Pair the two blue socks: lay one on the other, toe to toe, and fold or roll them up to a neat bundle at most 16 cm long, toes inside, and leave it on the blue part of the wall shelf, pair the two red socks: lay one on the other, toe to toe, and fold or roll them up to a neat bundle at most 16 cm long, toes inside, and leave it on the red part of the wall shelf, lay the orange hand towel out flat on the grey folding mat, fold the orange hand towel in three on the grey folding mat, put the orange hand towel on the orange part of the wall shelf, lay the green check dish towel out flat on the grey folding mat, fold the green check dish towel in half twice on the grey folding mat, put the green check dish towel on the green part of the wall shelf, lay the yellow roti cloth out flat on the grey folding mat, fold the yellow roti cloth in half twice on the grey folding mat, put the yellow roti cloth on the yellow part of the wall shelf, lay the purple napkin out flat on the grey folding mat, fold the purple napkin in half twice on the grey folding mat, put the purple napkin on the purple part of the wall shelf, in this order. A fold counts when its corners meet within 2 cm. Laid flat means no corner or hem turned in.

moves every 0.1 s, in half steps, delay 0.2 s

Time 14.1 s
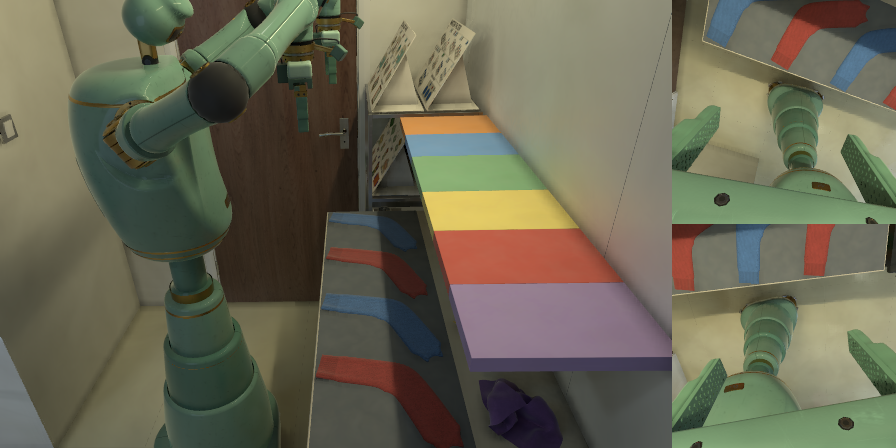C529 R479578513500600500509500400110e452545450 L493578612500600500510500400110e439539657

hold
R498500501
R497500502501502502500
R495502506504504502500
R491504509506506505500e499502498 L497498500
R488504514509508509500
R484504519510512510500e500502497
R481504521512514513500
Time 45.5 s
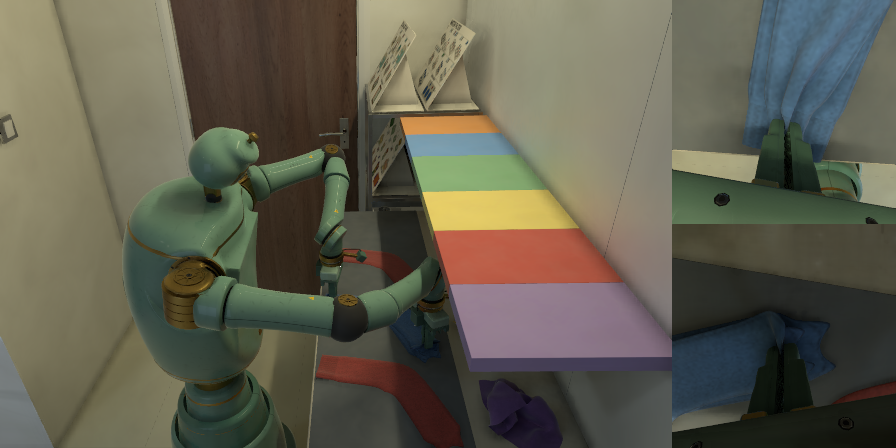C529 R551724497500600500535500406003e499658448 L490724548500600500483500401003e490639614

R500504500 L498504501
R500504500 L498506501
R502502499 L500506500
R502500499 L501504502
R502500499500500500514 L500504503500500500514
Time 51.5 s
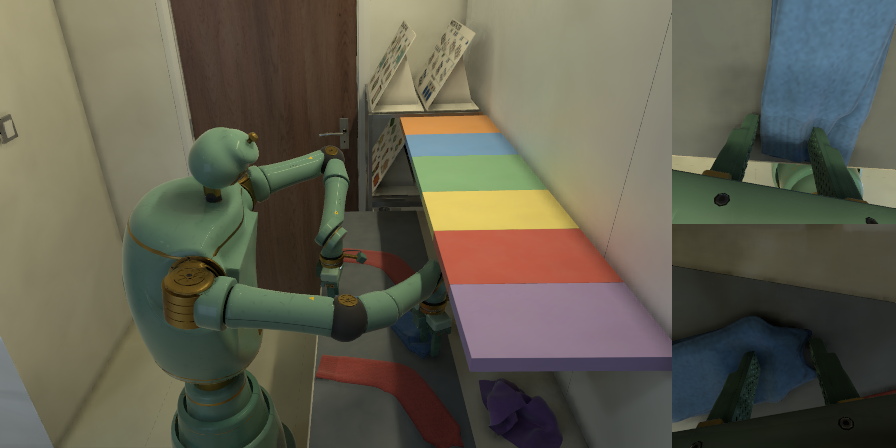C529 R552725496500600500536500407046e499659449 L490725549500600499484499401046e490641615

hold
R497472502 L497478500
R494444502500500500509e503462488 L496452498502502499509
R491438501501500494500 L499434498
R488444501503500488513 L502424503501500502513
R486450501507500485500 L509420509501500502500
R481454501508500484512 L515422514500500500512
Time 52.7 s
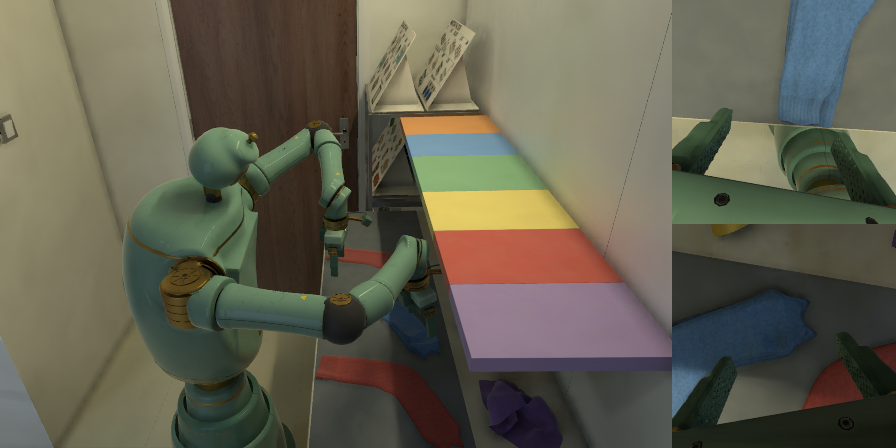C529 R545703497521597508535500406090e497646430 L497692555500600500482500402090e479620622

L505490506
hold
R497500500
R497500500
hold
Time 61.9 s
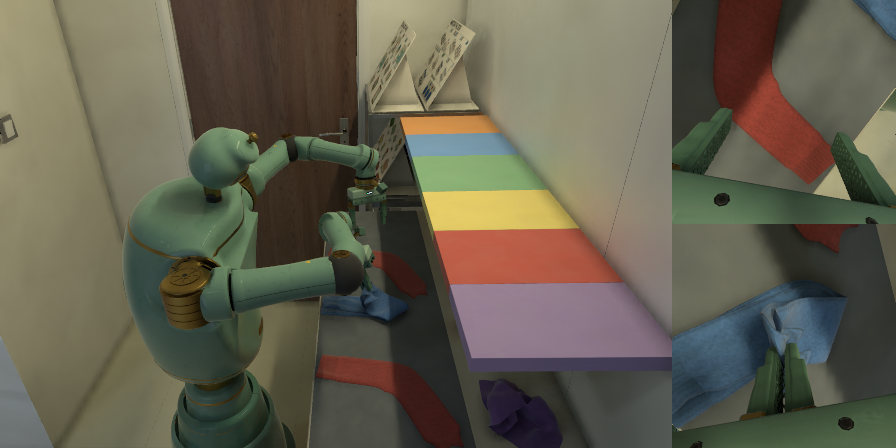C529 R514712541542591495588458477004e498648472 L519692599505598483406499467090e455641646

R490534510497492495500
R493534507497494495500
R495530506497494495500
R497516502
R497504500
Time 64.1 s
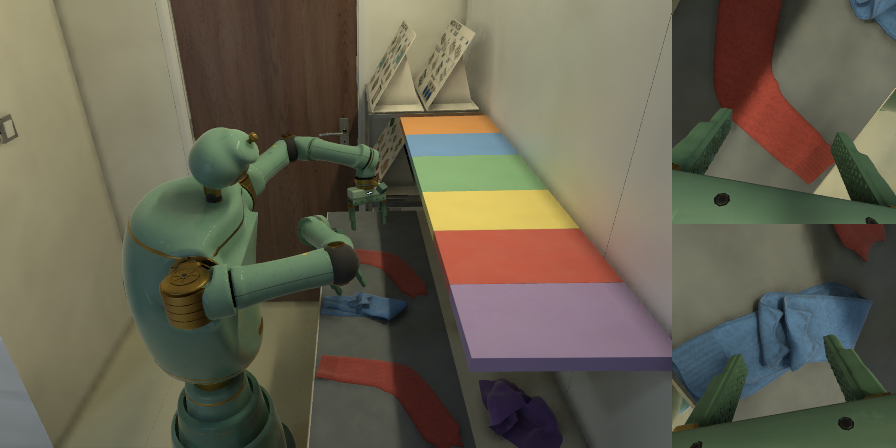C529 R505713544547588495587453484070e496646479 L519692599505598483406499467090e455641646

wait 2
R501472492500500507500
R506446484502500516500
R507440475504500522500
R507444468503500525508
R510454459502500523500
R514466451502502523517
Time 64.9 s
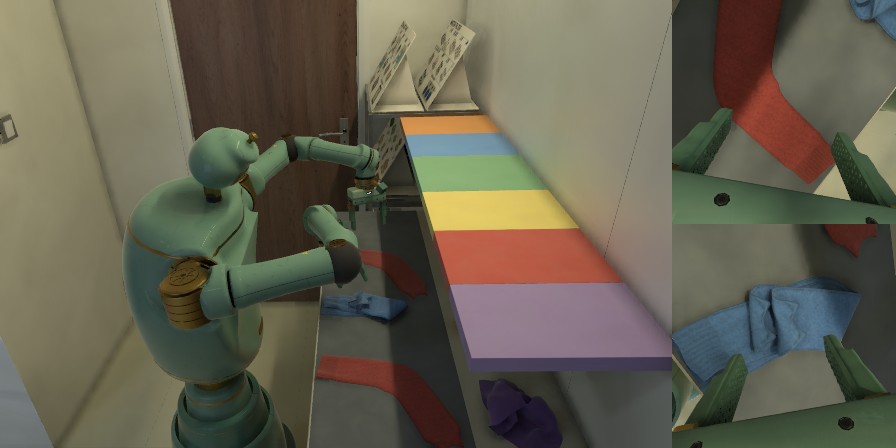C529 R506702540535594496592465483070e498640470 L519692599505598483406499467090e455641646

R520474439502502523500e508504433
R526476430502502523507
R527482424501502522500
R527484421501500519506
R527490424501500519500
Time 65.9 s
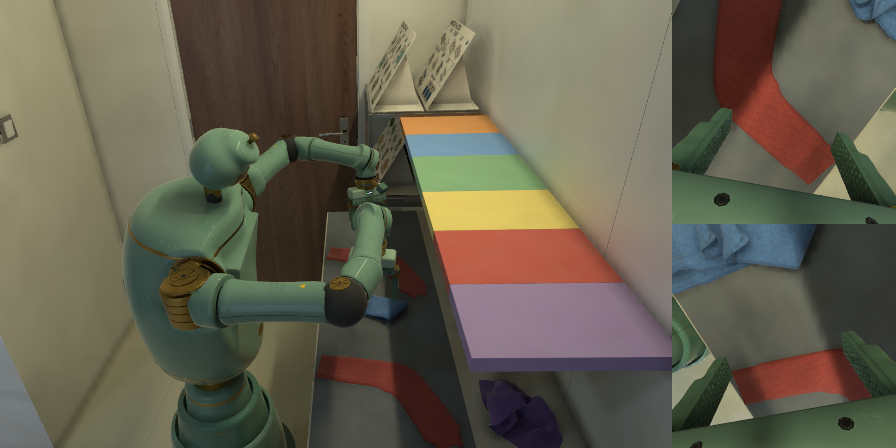C529 R517691508500600500598500481100e498640438 L519692598505598483406499467090e455641646

R502502489502498499500 L486504478503504500494
R505506479506498498500 L474512457506510501486
R506506474506498498500 L470514448507512500500
R505504477506496498500 L466516443507512500491
R505506477507496500500 L464520442506514501500
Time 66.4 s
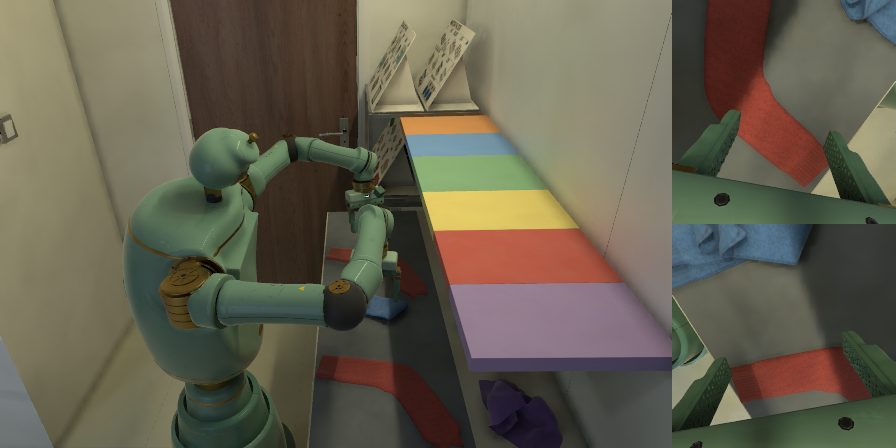C529 R518692504501600503598500482100e497642433 L515694591504599487404500473076e457641645

R507508473509496499500 L461524439507516503491
R507508473509496499500e487528465 L460524438508514501500
R509508474509496499500 L461524435508514501490
R507508475509496499500 L462526434507516503500
R507510475509496499500 L462528434507516503494
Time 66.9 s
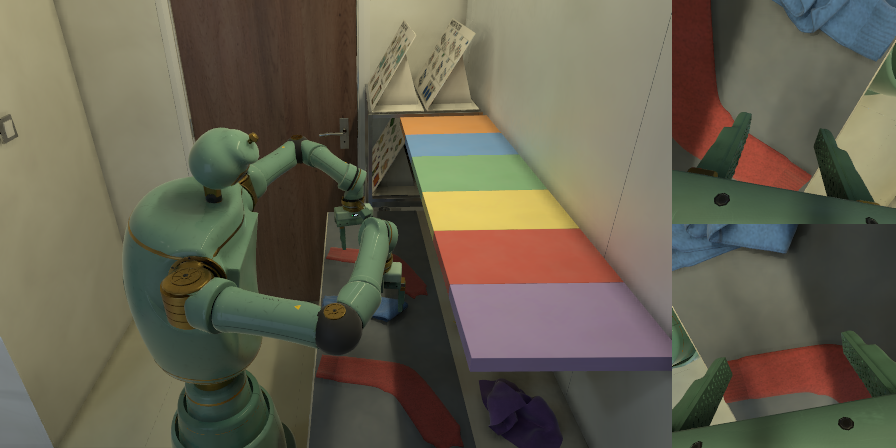C529 R520694498501599510599500486100e494649424 L506700576502600493401501485048e467640639

R505510477509496499500 L465530434507516503500
R505508477509494499500 L467532433506514501500e558498444
R504508478509494499500 L465532431503512500500
R505510479509494499500 L467530430500512500500
R503510483509494499500 L472530441500510500500
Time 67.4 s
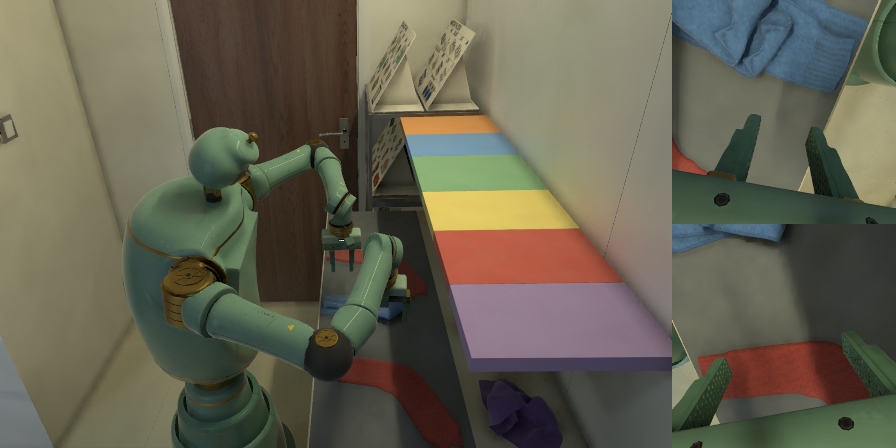C529 R522697491502598519600500491100e490655416 L496709557500600500400500499042e483641624

R500504490509496499500 L481534457500508500500
L491544477
R499500498 L496550491497502500500
L499532498
hold
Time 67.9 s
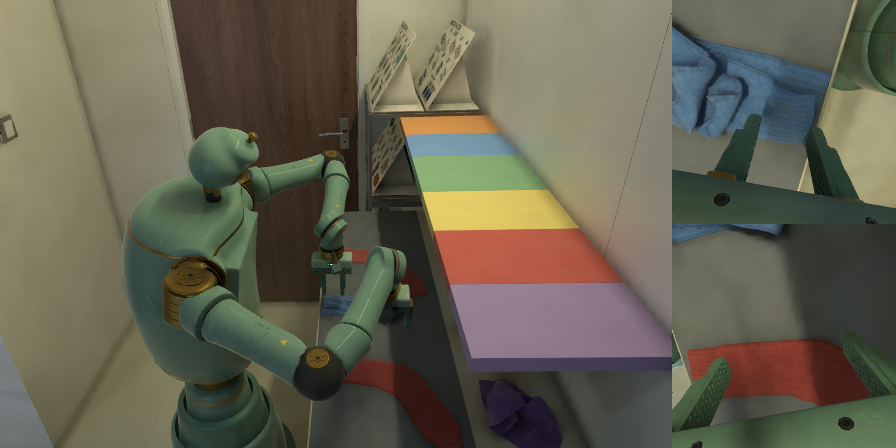C529 R522699488502597525600499494100e487658412 L491721545499600500400499506042e490648614

hold
hold
L498500501
hold
L498502501
L500504500
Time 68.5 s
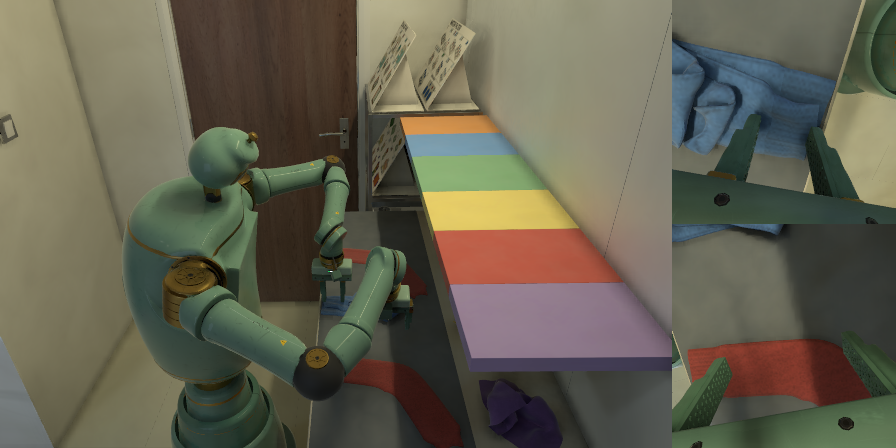C529 R522699488502597525600499494100e487658412 L491722545500600500400500506042e490649615

L500504500
L499504498
L497504500
L498504501
L500504500
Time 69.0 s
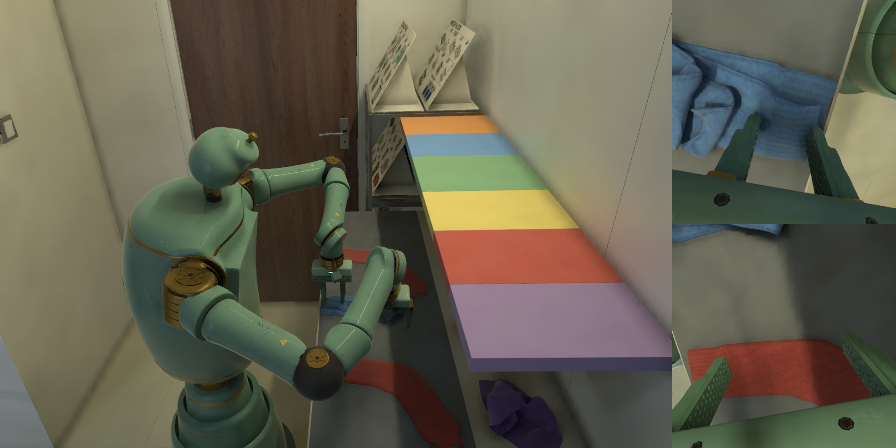C529 R522699488502597525600499494100e487658412 L491723545500600500400500506042e490650615

L502504499500500500491
L503504500
L506504501500500500490
L506504501500500500494
L504504499500500500490
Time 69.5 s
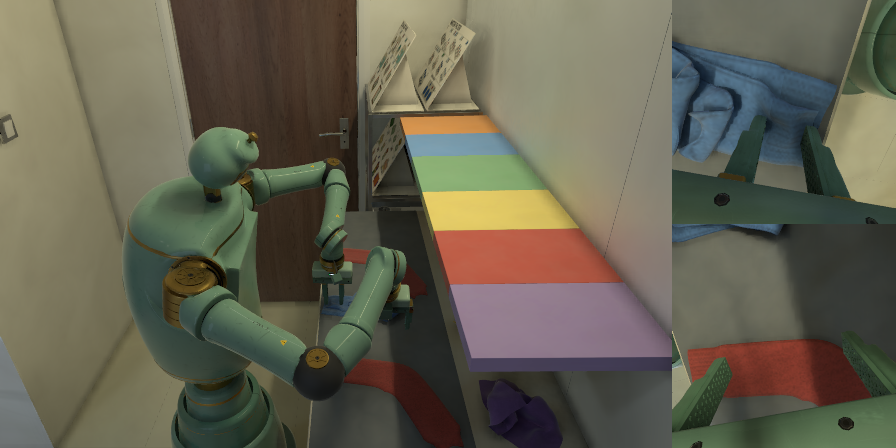C529 R522699488502597525600499494100e487658412 L492725545499600500400499506032e490651615

L504504499
L506504501500500500490
L507504500500500500490
L507504500500500500495
L507504500
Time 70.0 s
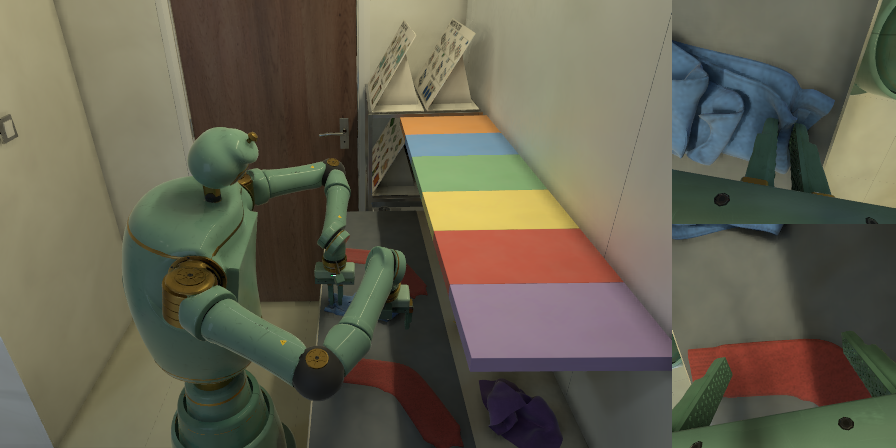C529 R522699488502597525600499494100e487658412 L493725545499600500400499507013e490651614

L506504501500500500494
L506504501
L506504501
hold
hold
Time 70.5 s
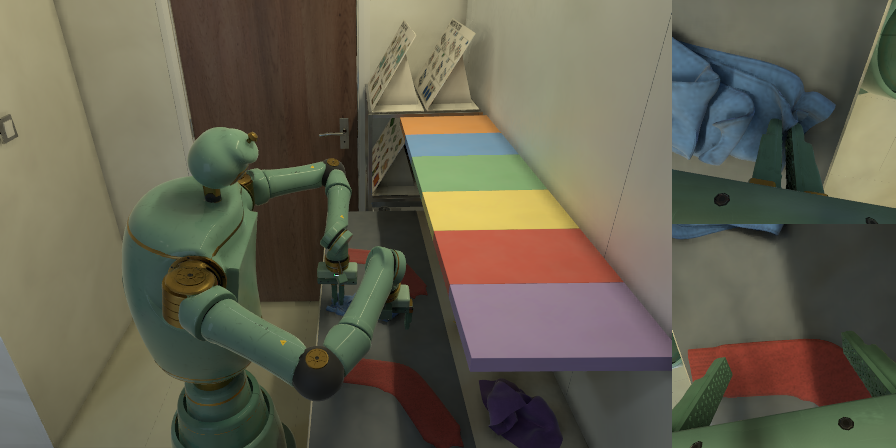C529 R522699488502597525600499494100e487658412 L495725545499600499400499507006e490651614

L500504500502498499490
hold
L500504500500500500500
hold
hold
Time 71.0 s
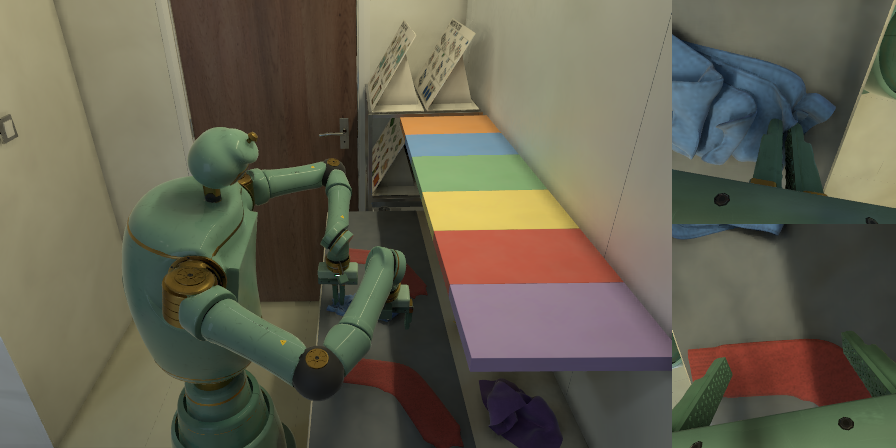C529 R522699488502597525600499494100e487658412 L495725544499600500400499506005e490651614

hold
L500488500
L503474500
L504468499
L507468500
L509470499
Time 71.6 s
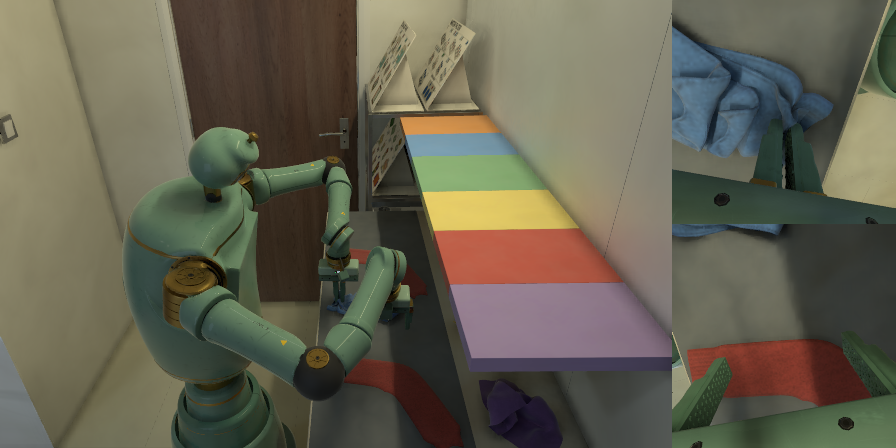C529 R522699488502597525600499494100e487658412 L496721544499600500400499506005e490648614

L512470496
L518470494
L518474494
L510484497
hold
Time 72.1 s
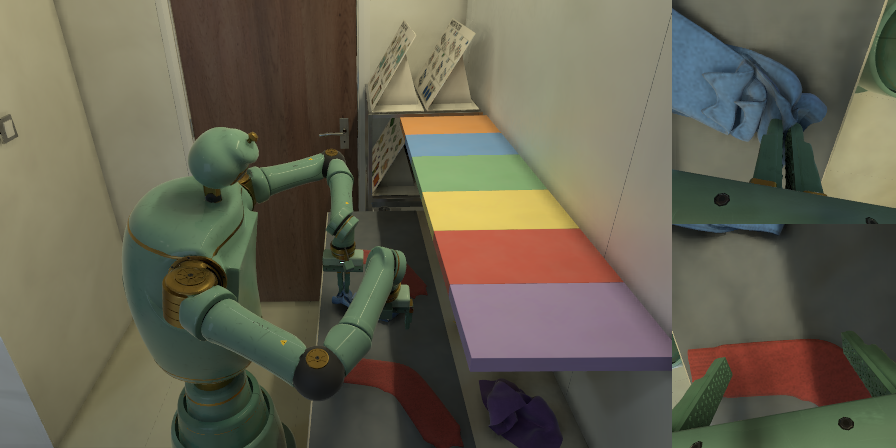C529 R522699488502597525600499494100e487658412 L500713543499600500400499506005e491643614

L500498500
hold
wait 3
L509492499500502500500
L520484498501504502500
L526480496501504504500
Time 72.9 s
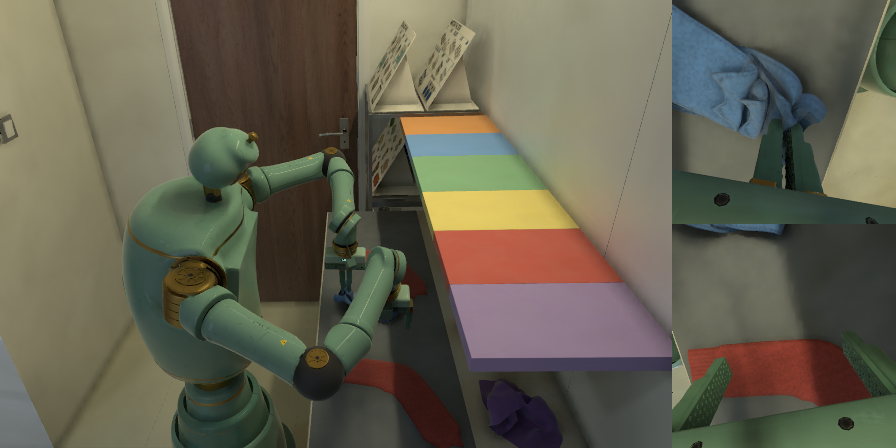C529 R522699488502597525600499494100e487658412 L502711543499600500400499507005e491642613

L529480496501504504500
L534482496502504506500
L536484492501504509500
L537486490501506512500
L536490492502506513500
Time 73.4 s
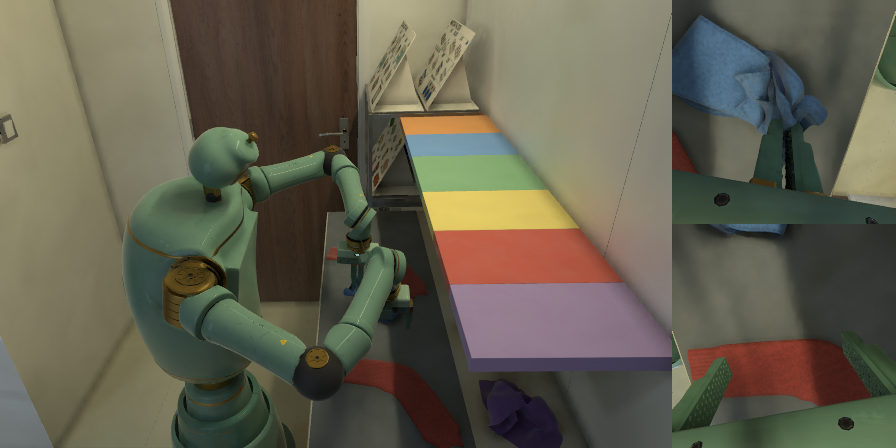C529 R522699488502597525600499494100e487658412 L510707542493600501401493511005e493639609

L537494493503506515500
L537496493502506516500
L537504493501506519500
L537510493502506520500
L534514496504506519500
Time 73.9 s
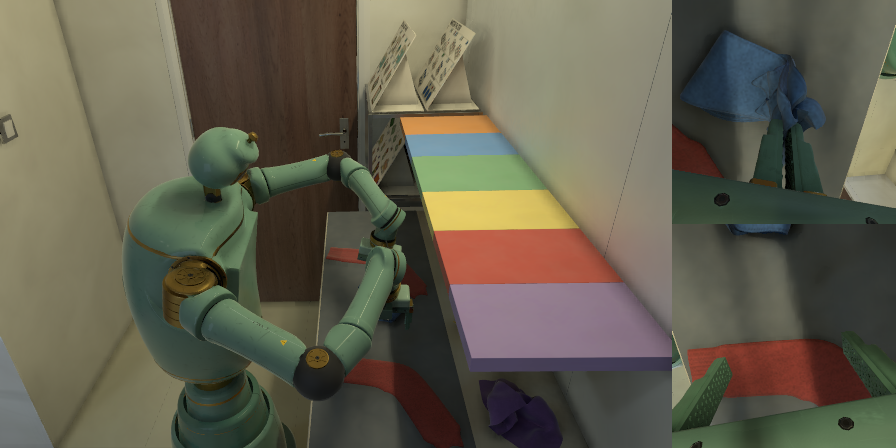C529 R522699488502597525600499494100e487658412 L521706540477597504404476516005e497641599

L529516499503506518500
L524518500502506516500
L522522499502504516500
L519524499502504516500
L513522498502504513500
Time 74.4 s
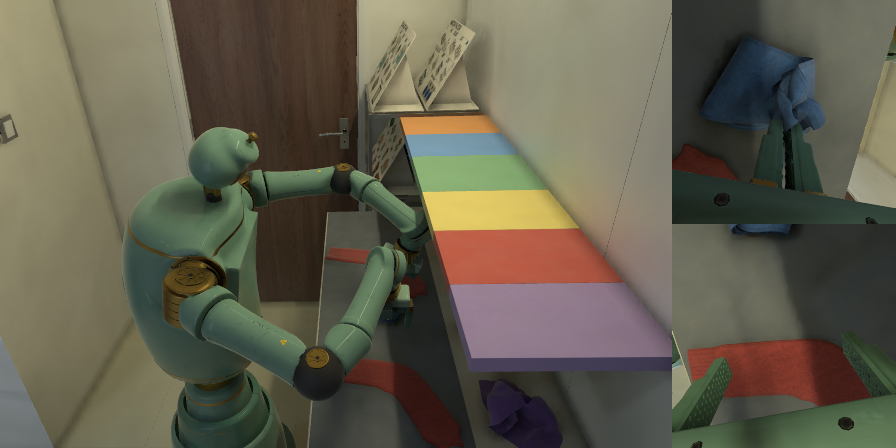C529 R522699488502597525600499494100e487658412 L529711539460591508411459520005e500647585

L507512500
hold
L498498501500500500500
hold
hold
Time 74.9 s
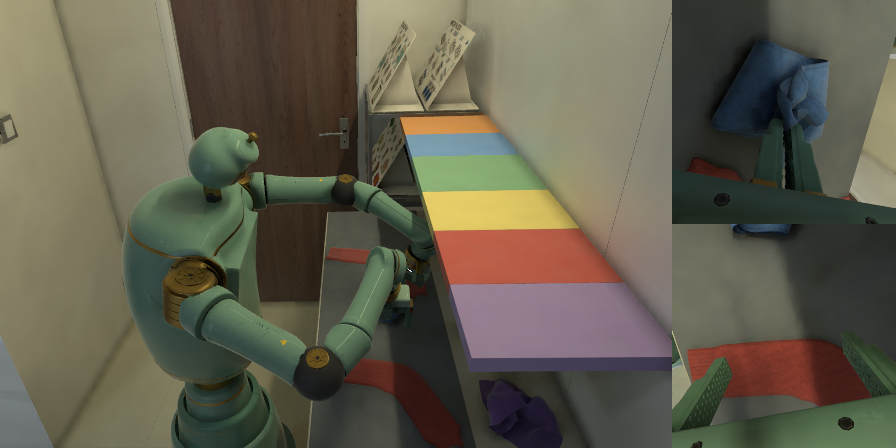C529 R522699488502597525600499494100e487658412 L531714539454588509414453522005e501650579

hold
L503510498497500490500
L509520496495500479500
L510522497494500475500
L510522497496500474500
L505522497495500472500
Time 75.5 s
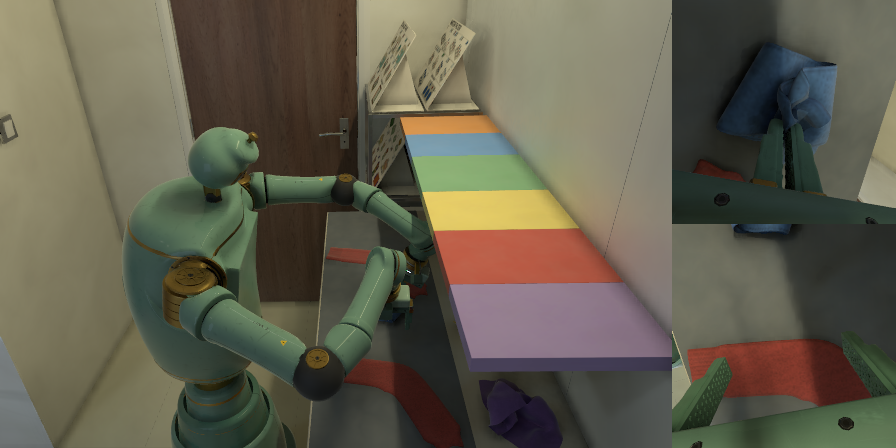C529 R522699488502597525600499494100e487658412 L533717538466594507409465523005e501651584

L502520496494500475500
L500512497496500484500
hold
hold
hold
